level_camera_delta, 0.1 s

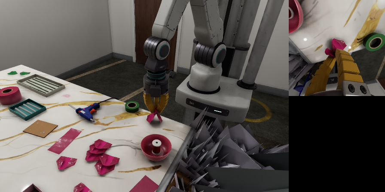R 46 414 561, 3 100 2, -81 1 59, 3. Camera 466, 0 53 85, 100 0 0

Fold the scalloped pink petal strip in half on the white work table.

R504489502510480483499
